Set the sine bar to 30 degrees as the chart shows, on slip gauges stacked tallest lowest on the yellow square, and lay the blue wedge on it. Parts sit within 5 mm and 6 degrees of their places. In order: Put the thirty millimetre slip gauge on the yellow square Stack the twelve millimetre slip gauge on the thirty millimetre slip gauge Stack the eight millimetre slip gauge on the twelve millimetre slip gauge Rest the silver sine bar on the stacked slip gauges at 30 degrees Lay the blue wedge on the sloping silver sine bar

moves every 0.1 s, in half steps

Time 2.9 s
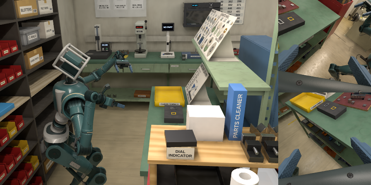C520 R463656627557552563575499434110e417700575 L470647771527547416409484462110e399671824

hold
R500496500 L500496500
R500482500e500482500 L500484500e500482500
R500466500e498466501 L500466500e500466500
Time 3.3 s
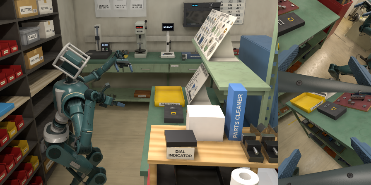C520 R463653627557552563575499434110e417698575 L470644771527547416409484462110e399669824

R500454500e500454500 L500452500e500454500
R500446500e502446496 L500446500e504450499
R500448500e502448496 L500448500e503452498
R500456500e500456500 L500456500e500456500
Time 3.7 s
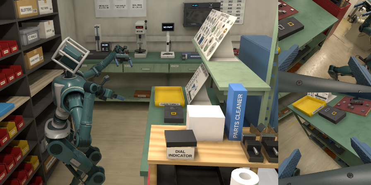C520 R463642627557552563575499434110e417687574 L470633771526547416409484462110e400659823

R500456500e500456500 L500456500e500456500
R500456500e500456500 L500456500e500456500
R500464500e499464503 L500464500e497460502
R500478500e497478507 L500478500e494470502
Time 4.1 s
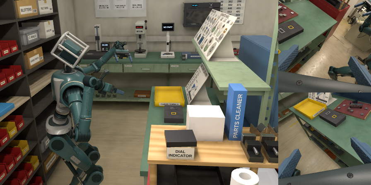C520 R463634627557552563575499434110e417678575 L470625771527547416409484462110e399650823

hold
hold
hold
hold
hold
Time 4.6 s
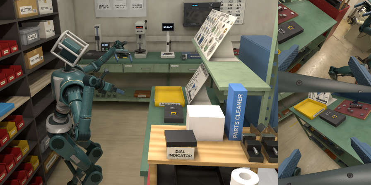C520 R463633627557552563575499434110e417677575 L470624771527547416409484462110e399648824

B500500499
B501502494
B503505485
B505509475
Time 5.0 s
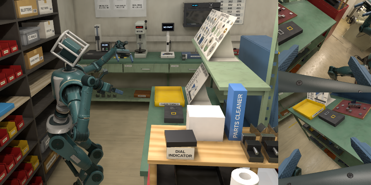C520 R461633626559552562573499432110e414677575 L472624769524547415408484465110e402648824

B507512467
B509515459
B510517451
B512519444
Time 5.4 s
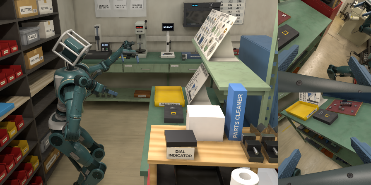C520 R454633622567552554563499423110e402677577 L484624763513547413404484477110e419648826

B513522438
B515524432
B516525427
B517526423
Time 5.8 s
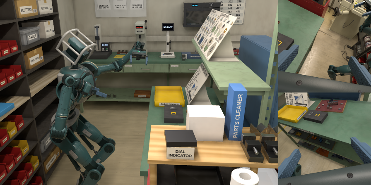C520 R442633617576552539546499411110e382677584 L500624749494547412401484498110e448648824

B517527420
B518528418
B518528417
B518528417
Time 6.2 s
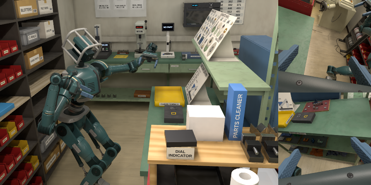C520 R426633615583552519523499403110e360677597 L514624729473547416404484522110e483648814

B518528418
B518528420
B517526424
B515525428
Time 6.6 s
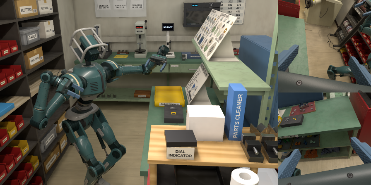C520 R411633617585552499500499400110e343677615 L523624707454547425412484544110e513648797

B514523432
B513522437
B512519444
B510517451
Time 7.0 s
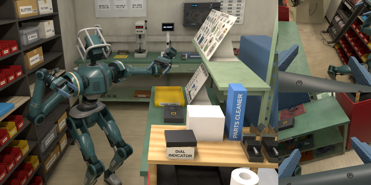C520 R400633621584552483481499402110e332677632 L526624688441547434421484559110e534648778

B509514458
B507512467
B505509476
B503506484
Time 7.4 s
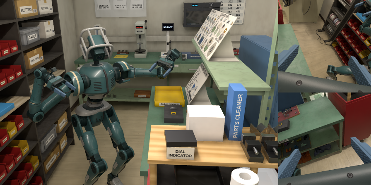C520 R394633623582552476472499404110e328677642 L527624679435547440427484566110e543648766

hold
B500500498
B500500498
B501501496
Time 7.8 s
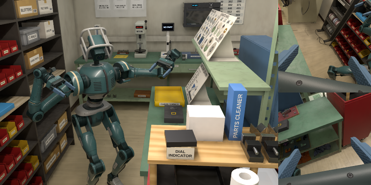C520 R393633623582552475471499404110e327677643 L526624678435547440427484567110e544648765

B501502494
B502503493
B502504491
B502504490
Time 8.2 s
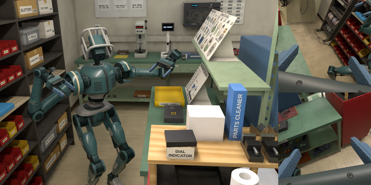C520 R392633624581552473469499405110e326677645 L527624676433547442429484568110e546648762

B502504488
B503505487
B503505486
B503505485
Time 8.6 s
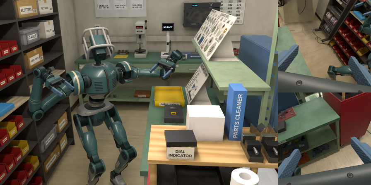C520 R390633625580552470466499406110e325677649 L527624672431547445432484571110e549648757

B503506484
B503506483
B503506483
B504506482
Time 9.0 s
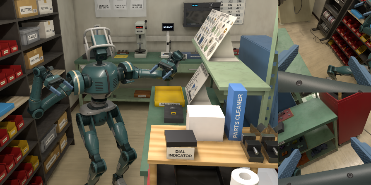C520 R388633627578552466461499408110e324677654 L526624667429547448435484574110e553648751

B504506482
B504506482
B503506483
B503507483
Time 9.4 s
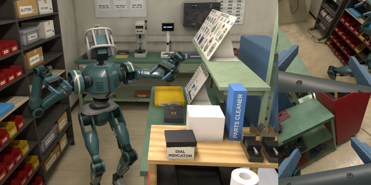C520 R385633629576552462456499410110e322677660 L525624661426547452439484578110e557648744

B503506483
B503506484
B503505485
B503505486
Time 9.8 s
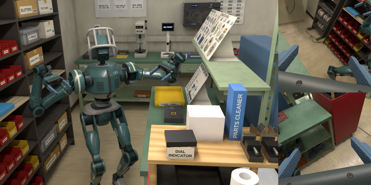C520 R382633632574552458452499412110e322677665 L524624657424547456443484581110e560648738

B503505486
B503505488
B502504489
B502503491
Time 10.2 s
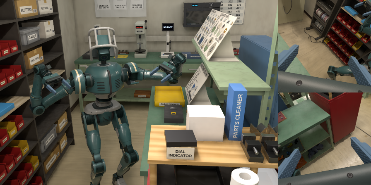C520 R381633633573552456449499414110e321677669 L523624653422547458446484583110e562648733

B501502492
B501502494
B501502496
B501501497
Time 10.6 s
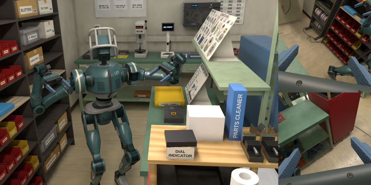C520 R380633634572552454447499415110e321677670 L523624651421547460447484584110e563648730

hold
hold
B500501498
B501502496
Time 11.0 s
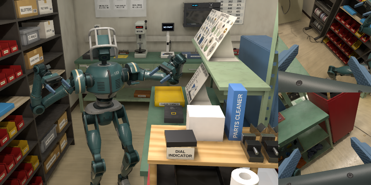C520 R380633634572552454447499415110e321677671 L522624651421547460448484584110e563648730

B501502494
B501502493
B501503492
B502503492
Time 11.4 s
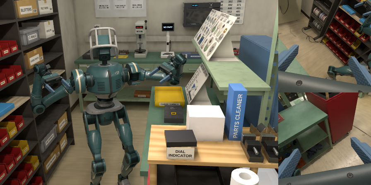C520 R379633635571552452445499416110e321677673 L522624649420547462450484585110e564648727

B502503492
B502503492
B501503493
B501502494
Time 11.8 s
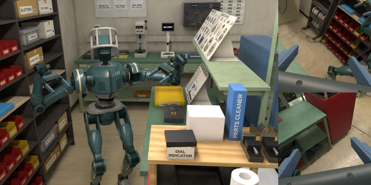C520 R378633636570552451443499418110e321677676 L521624647420547463452484586110e565648724

B501501495
B501501496
hold
hold
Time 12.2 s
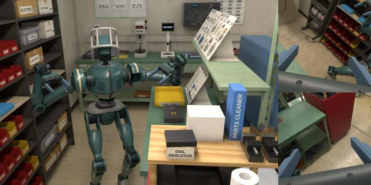C520 R377633636569552450442499418110e320677677 L521624646419547464452484586110e565648722

hold
hold
hold
L514508510499492498500
L531516520499482498500
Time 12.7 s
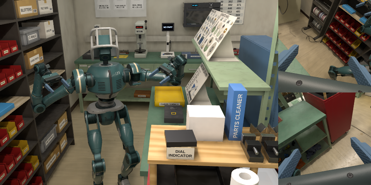C520 R377633636569552450442499418110e320677677 L523626647421547461449485584110e566649724

L549526532498472497500
L560532542498468497500
L571538551498466497500
L577542557498466497500
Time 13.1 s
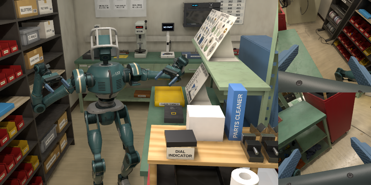C520 R377633636569552450443499418110e320677677 L536633656434548442430487570110e569650746

L579544560499468496500
L579544560499468496500
L582544560499466496500e451414630
L582544560499466496500
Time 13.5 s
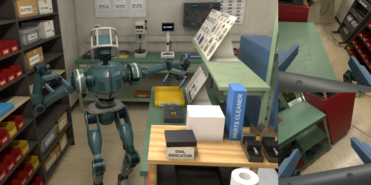C520 R377633636570552450443499418110e320677677 L551641667449549429416490554110e562635776

L583544562499466496500
L583544562501466494500
L583544562501466494500
L583544562501466494500
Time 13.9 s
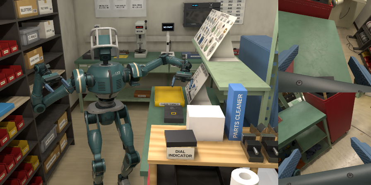C520 R377633636569552450442499418110e320677677 L572652683473551418404494528110e551626792

L583544562502466496500
L584544564502466496500
L584544564501466494500
L581544563501468494500
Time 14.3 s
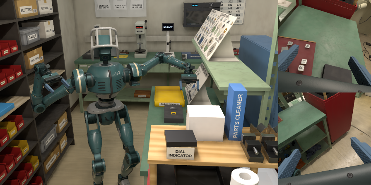C520 R377633636569552450442499418110e320677677 L590661696496552414400497503110e544624800

L575540558502466496500
L565534550502466496500
L550526538502472496500
L536518529503478498500
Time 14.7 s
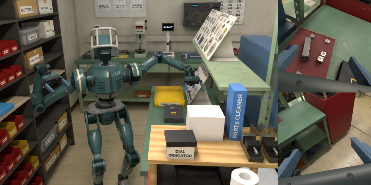C520 R377633636569552450442499418110e320677677 L602668706516552416402500481110e540624803

L519510514502488499500
L505504504
hold
hold
L501514497503504501460
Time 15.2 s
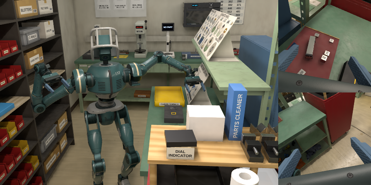C520 R377633636569552450442499418110e320677677 L604669707519553417403500478110e539623803

L498530494506508501460
L498548489506512501460
L499560488506514501460
L501570487508514502466
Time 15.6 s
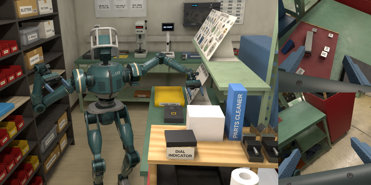C520 R377633636569552450442499418110e320677677 L604678706512556418401500485079e544627800

L498574487508514502500
L498570487507514500500
L499562488507514500500
L499548491507512500500
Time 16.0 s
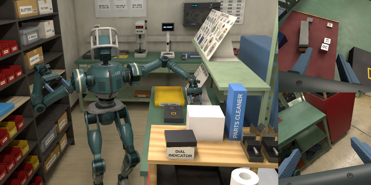C520 R377633636569552450442499418110e320677677 L603692703504560420400500495054e550633795

L498534494506510501500
L499516498
hold
L500500500
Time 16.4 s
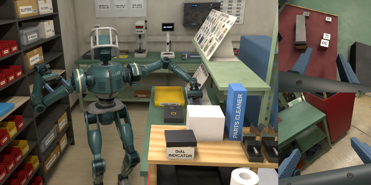C520 R377633636569552450442499418110e320677677 L603698702499563422400500501054e553634792

hold
L501502497
L500510486
L500520471500500500484
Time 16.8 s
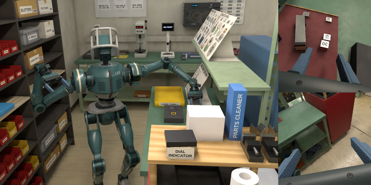C520 R377633636569552450442499418110e320677677 L603699700499563422400500501054e553635792

L498530458
L501536451
L499538452
L499534460
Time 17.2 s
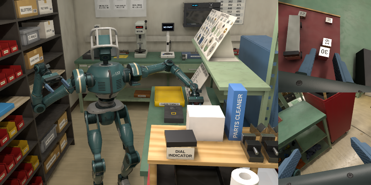C520 R377633636569552450442499418110e320677677 L603707690499563422400499501038e558638785

L500526471
L501518480
L499512488
L500508493
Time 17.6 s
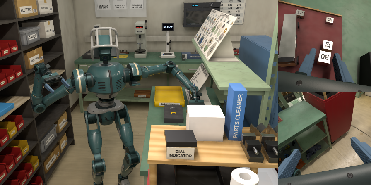C520 R377633636569552450442499418110e320677677 L603710686499563422400500501038e561640781

L499504496
L501502497
hold
L500500500500502500462
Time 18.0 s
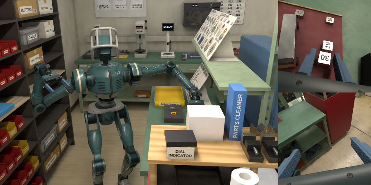C520 R377633636569552450442499418110e320677677 L603711685499563422400500501038e561641780

hold
L500500500500500500500
hold
hold
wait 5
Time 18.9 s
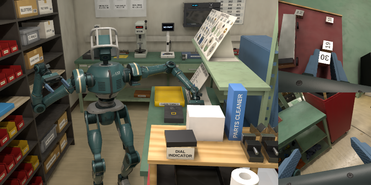C520 R377633636569552450442499418110e320677677 L603711686499563422400500501023e561641780

L498486501
L494470502
L478454507500502500500
L460446513500504500500
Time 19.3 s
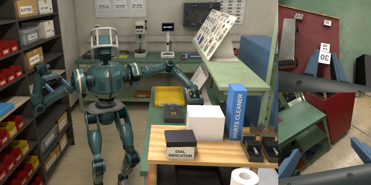C520 R377633636569552450442499418110e320677677 L601705686498563422400500502023e559638783

L440450522500506500500
L421462527500506500500
L411478529500506500500
L406488530
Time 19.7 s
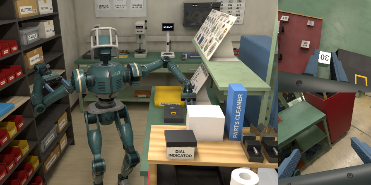C520 R377633636569552450442499418110e320677677 L585697692496563423400500505023e552631793

L408496531498504501500
L408502531498506501500
L421510527500506500500
L440514519500506500500
